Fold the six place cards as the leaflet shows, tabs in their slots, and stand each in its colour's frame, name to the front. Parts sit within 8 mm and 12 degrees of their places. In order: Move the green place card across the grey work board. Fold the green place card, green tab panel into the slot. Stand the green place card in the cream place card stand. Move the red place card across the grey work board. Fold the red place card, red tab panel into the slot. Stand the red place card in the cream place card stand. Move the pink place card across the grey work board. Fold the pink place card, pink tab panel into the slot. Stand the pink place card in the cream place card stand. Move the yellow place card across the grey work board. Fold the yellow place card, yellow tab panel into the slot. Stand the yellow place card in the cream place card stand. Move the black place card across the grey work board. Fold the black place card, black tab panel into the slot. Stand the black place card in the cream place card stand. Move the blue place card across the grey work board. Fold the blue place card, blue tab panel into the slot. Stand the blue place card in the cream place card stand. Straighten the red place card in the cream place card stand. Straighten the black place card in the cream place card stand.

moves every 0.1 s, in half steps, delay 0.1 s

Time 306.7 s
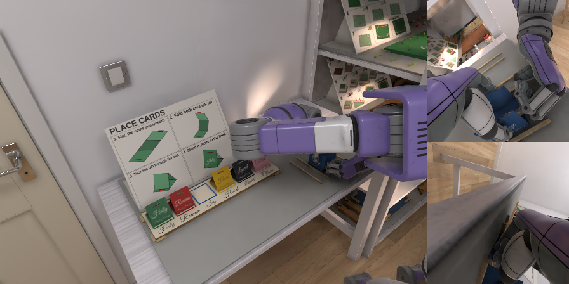C536 R587679443438536570428508431000t522544581i517550625m506544574r490540566e707651425 L584670449496600497416495445057t515487625i520416626m504415625r488415622e512603389

Lt500492499i500508499m500507499r500507500
Lt501492499i500508499m500507499r500507500
Ri499508501 Lt501492499i500507500m500506500r500507500
Lt500493499i500506500m500505500r500506500
Lt500493499i500506499m500505500r500505500
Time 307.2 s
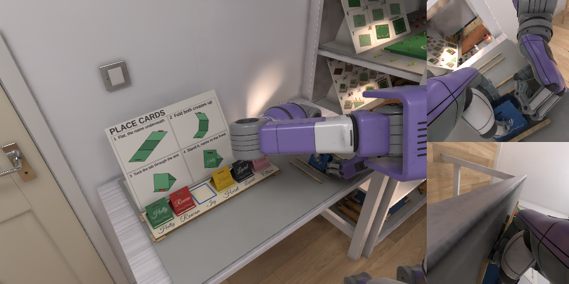C536 R587679443438536569428508431000t522544581i517550625m506544574r490540566e707651425 L584670449496600497416495445036t516477624i520427625m504426624r488427622e512603389

Lt500494499i500506499m500505500r500505500
Lt500495499i500505499m500505500r500504500
Lt500495499i500504500m500504500r500504500
Li500504500m500503500r500503500
Lt499500500i500501500r500503500
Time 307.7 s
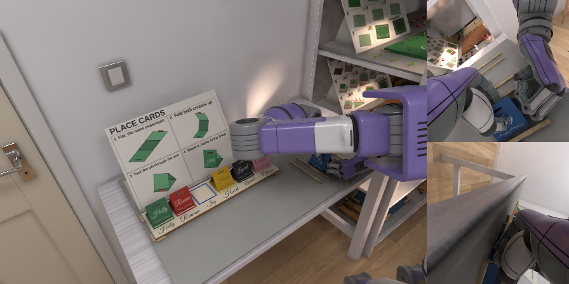C536 R587679443438536569428508431000t522544581i517550625m506544574r490540566e707651425 L584670449496600497416495445022t516470623i520434624m504433624r488434622e512603389

Li500502500m500502500r500503500
hold
Lt500500501i500501500
Ri499507501 Lt500501501r500502499
hold
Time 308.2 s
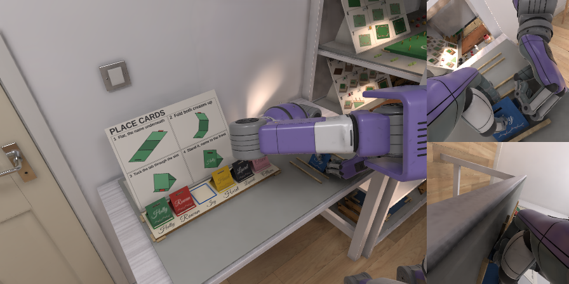C536 R587679443438536569428508431000t522544581i517550625m506544574r490540566e707651425 L584670449496600497416495445020t515471623i520436625m504435625r488438622e512603390

Lr500502500
Lt500501500
Li501499501
hold
hold
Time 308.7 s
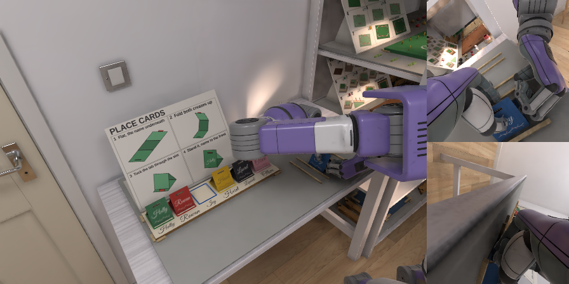C536 R586679443438536569428508431000t522544581i517550625m506544574r490540566e706651425 L584670449496600497416495445022t515472624i521435625m504436625r488439622e512603390

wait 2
Lt500501501
hold
Lm500501501
Lt500499500i500501500r500502500
hold
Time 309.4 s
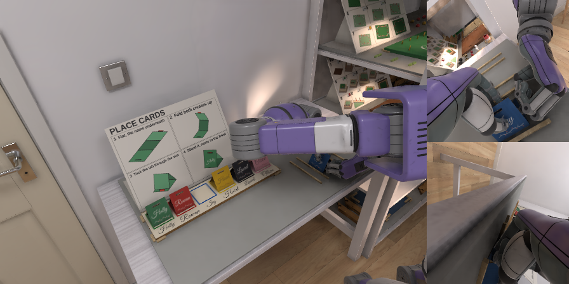C536 R586679443438536569428508431000t522544581i517550625m506544574r490540566e706651425 L584670449496600497416495445024t515474625i521435626m504436625r488439622e512603390

Lt500498500m500502500r500503499
Li500501500
hold
Lr500501500
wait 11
L501502502m500499500r500499500
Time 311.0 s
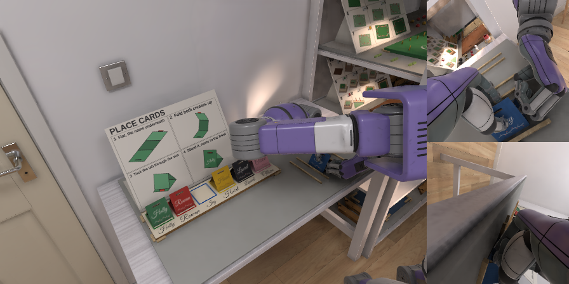C536 R586679443438536569428508431000t522544581i517550625m506544574r490540566e706651425 L584670449496600497416495445021t515473625i521436626m504438625r487441622e512603390

Li500499500m500498500r500496500
Li500498500m500497500r500495500
Lm500497500r500493500
hold
Lt500498500i500503500m500503500r500503500
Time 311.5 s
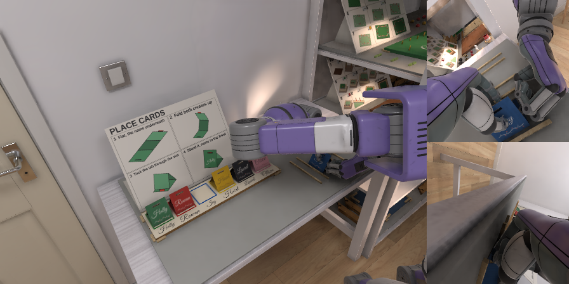C536 R586679443438536569428508431000t522544581i517550625m506544574r490540566e706651425 L584670449496600497416495445023t515473625i521435626m504435625r487436622e512603390

L500500500t500495499i500502500m500501500r500506500
Lt501491498i499504499m500502499e501492504
Lt501491498
Li500504499m500502499r500502499
L500500500
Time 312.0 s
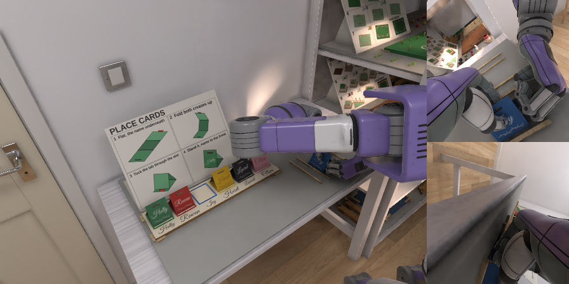C536 R586679443438536569428508431000t522544581i517550625m506544574r490540566e706650425 L584670449496600497416495445018t515470624i521437625m504437625r487439622e512602390

hold
hold
L501500502
L503498500
hold
Lt500492498m500501500
Lm500501500
Lt501492498
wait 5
Lm500501500
hold
hold
hold
R500504500
R500502497
R500498497i499508502
R503494498
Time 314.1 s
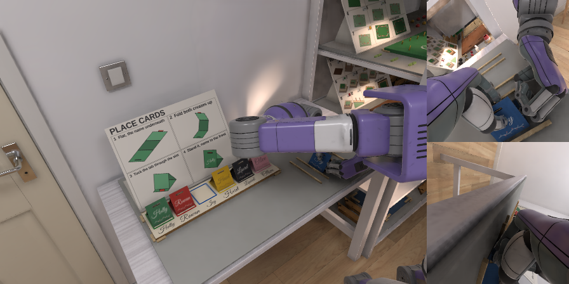C536 R586679443438537569428508431000t522544581i517550625m506544574r490540566e707650425 L584670449496600497416495445016t515469624i521438625m504438625r487440621e512602390

R505492497
R507492493i500503500
R509492489i501495499 Lm500502499
R515492487i501494498
R522490490i500495499
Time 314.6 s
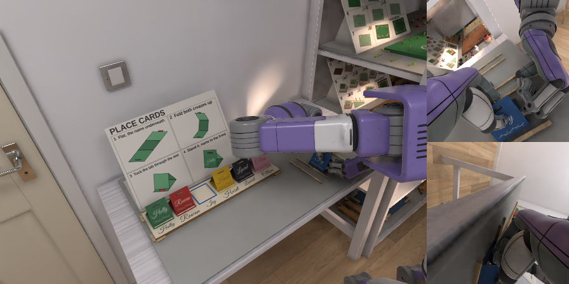C536 R588677441438537569428508431000t522544581i517553626m506544574r490540566e708650425 L584670449496600497416495445016t515469624i521438625m504438625r487440621e512602390

R527488501
R534484510
R538480520
R541480527497502500500
R541482535492506496500
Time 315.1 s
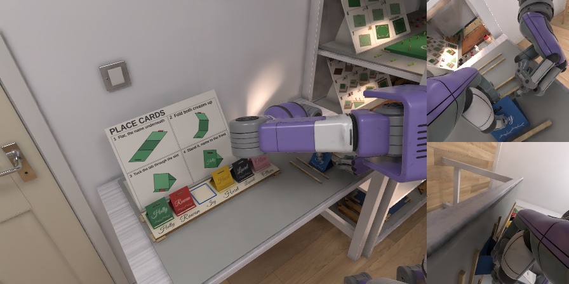C536 R596673442438537569428508431000t522544580i517547624m506544574r490540566e716646425 L584670449496600497416495445016t515469624i521438625m504438625r487440621e512602390

R542484539489508495500 L498498501
R542486544488508494500 L498496501
R540486547488508494500 L501492502
R536488548489508495500 L501488502
R534490552492506496500e521456517 L500486500
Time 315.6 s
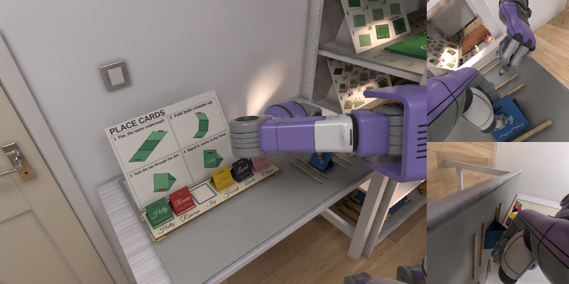C536 R608669453445546569424505436000t522544580i517546624m506544574r490540566e725634430 L584669449496600497416495445016t515468624i521438625m504438625r487440621e512601390

R532492556 L500488500
R527494559 L500490500
R524494556 L498494501
R522494548
R515496536
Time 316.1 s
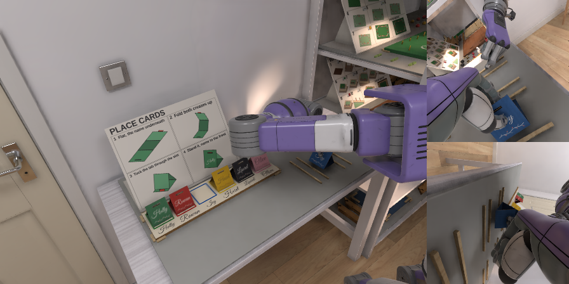C536 R616667467447549569422504437000t522544580i517546624m506544574r490540566e729620436 L584666449496600497416495445016t515468624i521438625m504438625r487440621e512600390

R508498519 L500500500
hold
R501500502
hold
hold
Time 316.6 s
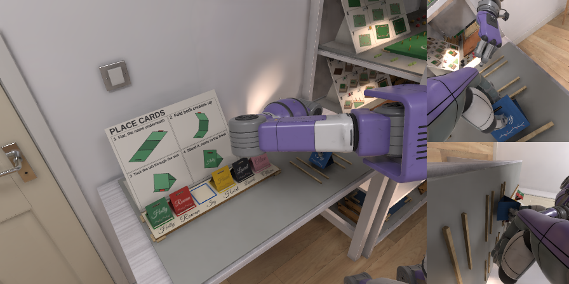C536 R619666473447549569422504437000t522544580i517546624m506544574r490540566e729614439 L584666449496600497416495445016t515468624i521438625m504438625r487440621e512600390

L499498498t499494499m500503499
L496494498
L488488496500498500500
L478486493500496500500t501494498i500503499m500501500
L462486487500492500500t501495498i500503499
L447488483500486500500t500503501i500499501m500500501
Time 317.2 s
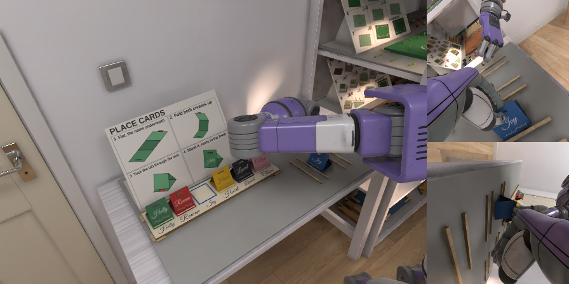C536 R619666473447549569422504437000t522544580i517546624m506544574r490540566e729614439 L580664448496600497418495444006t515461623i521441624m504440624r487441621e511599387

L435492477502482499500t500505502i500497501m500498501
L429496471502478499500t500500501i500499500m500500501
L423496470500476497500t500501501i500501500m500501500
L423496473500478497500t500499500m500501500
L419498471502476499500t501495498i500503499m500502499
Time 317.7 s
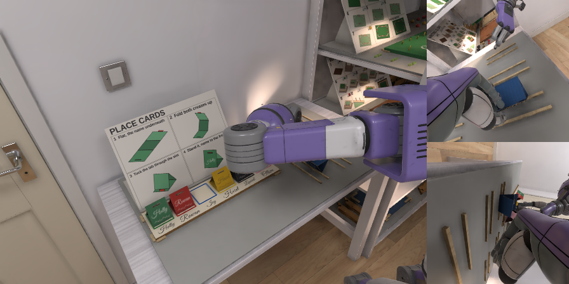C536 R618666473447549569422504437000t522544580i517546624m506544574r490540566e729614439 L562662441498600498430497429008t515463624i521440625m504440625r487441621e508592368

L421498467500474500500t500501500i500499500m500499500e511478424
L423498463500474500500t500498500i500501500m500501500
L425500462500474500500t500495499i500502500m500502500
L428500460500474500500t501491497i499505499m500503499
L428498460500474500500t500505501i500500501m500501500
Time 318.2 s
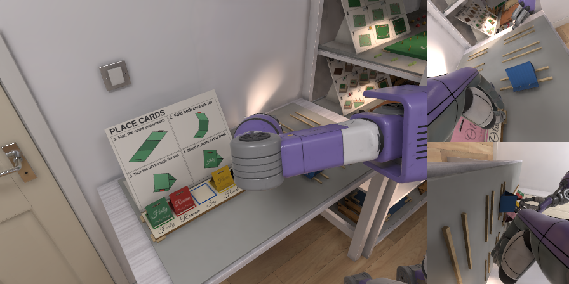C536 R619666473447549569422504437000t522544580i517546624m506544574r490540566e729614440 L541661432499600498449498414001t515458623i521443624m504442625r487441621e512586348

L427498461498474501500m500499501
L424500458498474501500m500499501e523490450
L427498458500474500500
L430496459500474500500
L429500457500472500500
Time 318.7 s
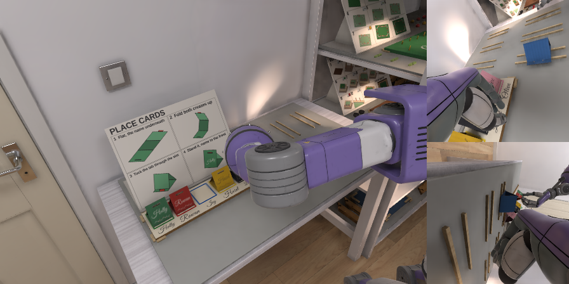C536 R618666473447549569422504437000t522544580i517546624m506544574r490540566e729614440 L521661421500600498472498404008t515465624i521442626m504442625r487441621e518581334

L430502459500472500500
L434502465498474501500
L442500472498474501500
L447502476500472500500
L450504477500472500500
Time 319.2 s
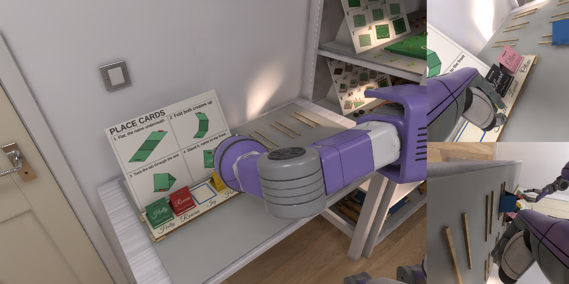C536 R618666473447549569422504437000t522544580i517546624m506544574r490540566e729614440 L503661411501600498497498400008t515465624i521442626m504442625r487441621e522580327

L451504478500472500500e505496494
L451502478498472501500
L450498481500472503500
L453496482501472502500
L462498490500472500500
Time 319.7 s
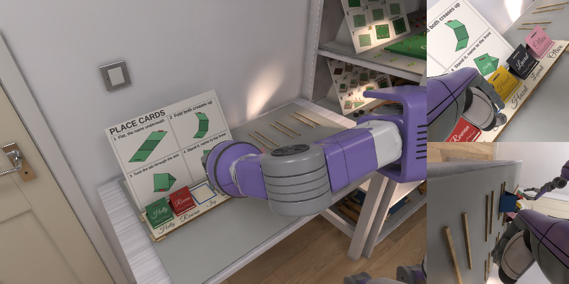C536 R619666473447550569422504437000t522544580i517546624m506544574r490540566e729614440 L490661406501600498523498403008t515465624i521442626m504442625r487441621e524577326

L468500500500474500500
L474502508500474500500
L481504511498476501500
L489502508498484501500e491486518
L495500503501492502500
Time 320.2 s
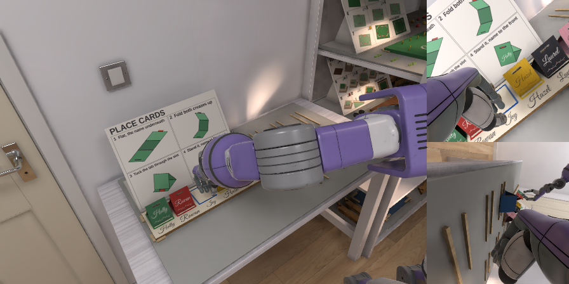C536 R619666473447550569422505438000t522544580i517546624m506544574r490540566e729614439 L482662406502600498545497411008t515465624i521442626m504442625r487441621e521571331

L497500502
L500502500500500500500
hold
hold
L506496498500502500500i500499500m500499500
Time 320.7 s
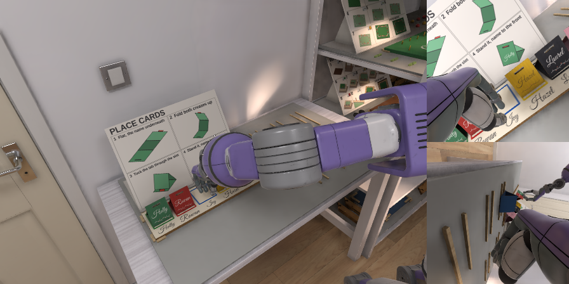C536 R618666473447550569422504437000t522544580i517546624m506544574r490540566e729614439 L482662407501600499547498412008t515465624i521442626m504442625r487441621e521571332

L518492497500508500500t500502500i500497500m500497500r500498500
L537486494501516502500
L553482492503524500500t500502500
L562480498503530500500t500504500i500497500m500497500r500497501
L563482507503532500500t500503500m500498500
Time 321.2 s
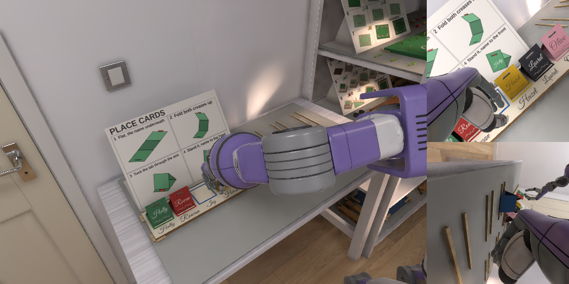C536 R619666473447549569422504437000t522544580i517546624m506544574r490540566e729614439 L491658406500600500535500406013t515467624i521439626m504439625r487439621e524570327

L560488517503532500500t500506500i500495500m500495500r500494500
L556492522502534499500t500502500i500498500m500498500r500498500
L555494523502532499500t500506500i500494500m500494500r500494500
L556492524502534499500t500502500i500498500m500498500r500498500
L555492527502534499500t500507500i500493500m500493500r500493500
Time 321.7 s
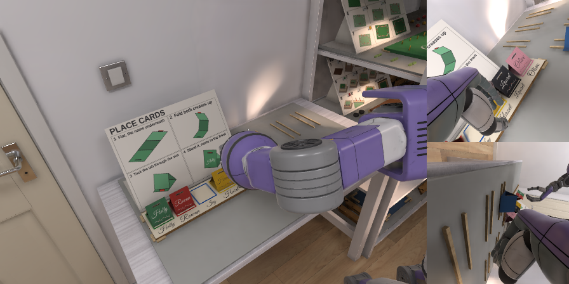C536 R618666473447550569422504437000t522544580i517546624m506544574r490540566e729614439 L507655410500600502505502400026t515474624i521433626m504433625r487432622e526573323

L555494527502532499500t500502500i500498500m500498500r500498500
L555496527502532499500t500507500i500494500m500494500r500494500
L554496526502532499500t500502500i500499500m500499500r500499500
L556500524502534499500t500507500i500493500m500494500r500494500
L556504522502534499500t500501500i500498500m500498500r500498500e484524519
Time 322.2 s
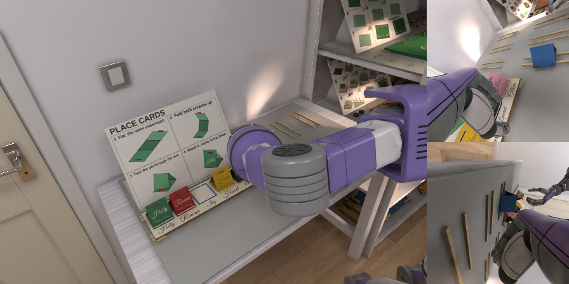C536 R619666473447550569422504438000t522544580i517546624m506544574r490540566e729614439 L522654417501600503474503404038t515480624i521427626m504427625r487427622e523577326

L556502524503532498500t500506500i500493500m500493500r500493500
L556498524503532498500t500501500i500499500m500498500r500498500
L556500524503532498500t500507500i500494500m500494500r500494500
L553502524500532497500t500502500i500499500m500499500r500499500
L553502524500534497500t500507500i500494500m500494500r500494500
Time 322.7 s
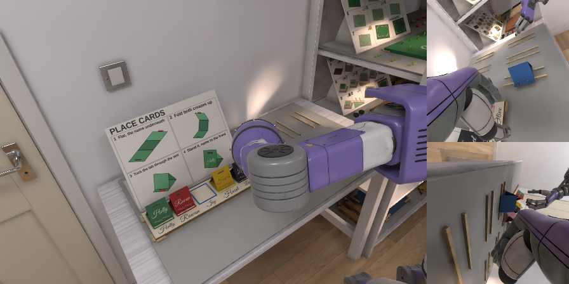C536 R619666473447549569422505438000t522544580i517546624m506544574r490540566e729614440 L537654424503600505446506416051t515486624i521420626m504420626r487419622e518582332

L552500525503534498500t500502500i500499500m500499500r500499500
L553502524503532498500t500507500i500493500m500493500r500493500
L554506526502530499500t501502500i500498500m500498500r500498500
L552518522502526499500t501506500i500494500m500494500r500494500
L545526520502522499500
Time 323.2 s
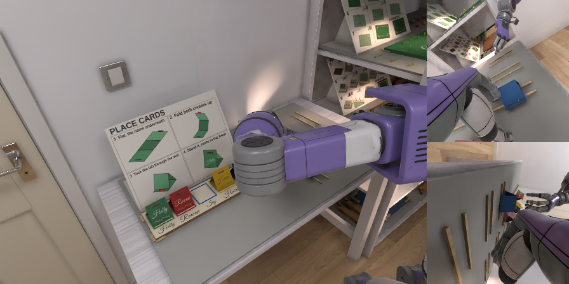C536 R619666473447550569422505438000t522544580i517546624m506544574r490540566e729614439 L552655430506600505423508437063t515492624i521414626m504414626r487414622e512586345

L534532513502514499500
L523536508499508498500t500501500
L513532505500504500500
L507526503
L503518500
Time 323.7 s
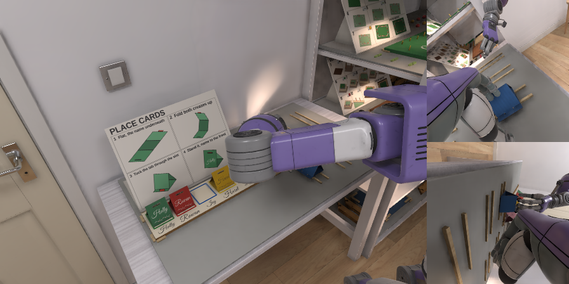C536 R618666473447550569422505438000t522544580i517546624m506544574r490540566e729614439 L559664433507600505417508445070t515496624i521411626m504411626r487410622e510590356

L500510500500500500500
L498504501
hold
L500500500
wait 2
L500502500
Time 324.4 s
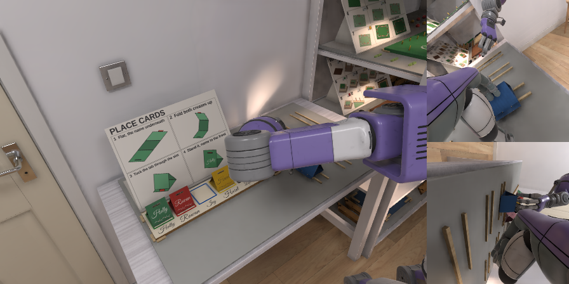C536 R619666473447549569422504437000t522544580i517546624m506544574r490540566e729614439 L559666433507600505417509445070t515496624i521411626m504411626r487410622e509590358

L501506502
L505508504
L506506505
L509500506498500501500
L512492506498500504500
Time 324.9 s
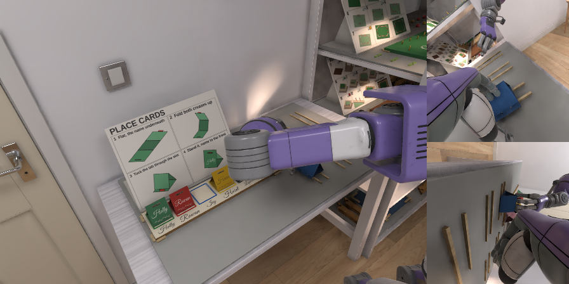C536 R618666473447550569422505437000t522544580i517546624m506544574r490540566e729614439 L560667434507600504417508445070t515496624i521411626m504411626r487410622e509591359

L514488510496500505500
L515486511496500508500
L517488510494500509500
L517490510492500510500
L518492512492500510500
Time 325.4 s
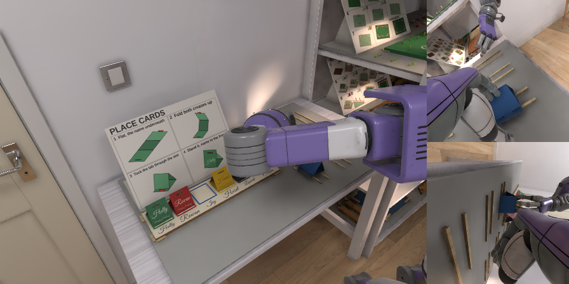C536 R618666473447550569422505438000t522544580i517546624m506544574r490540566e729614439 L564664437501600500417500445070t515496624i521411626m504411626r487410622e509592364

L519492513494500512500
L521492512494500512500
L520492511492500510500
L513496508496500508500
hold
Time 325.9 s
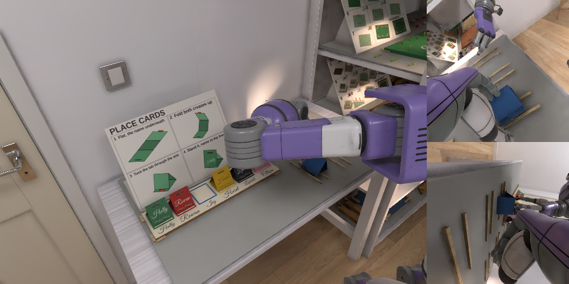C536 R619666473447550569422505438000t522544580i517546624m506544574r490540566e729614439 L569662439491599493417488445070t515496624i521411626m504411626r487410622e508594373

hold
hold
hold
L500502500
L500504500
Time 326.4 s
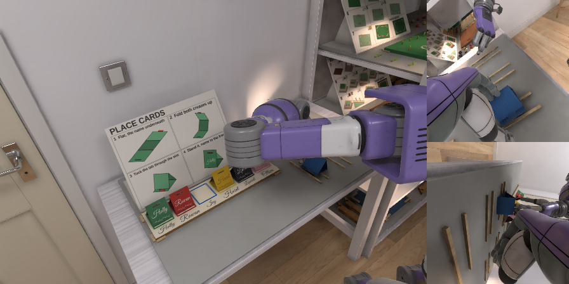C536 R619666473447550569422504437000t522544580i517546624m506544574r490540566e729614439 L569662440490599493417488445070t515496624i521411626m504411626r487410622e509595375

L501502502498500501500
L504500502
L508498504498498504500
L509496506496496508500
L512496506493496507500
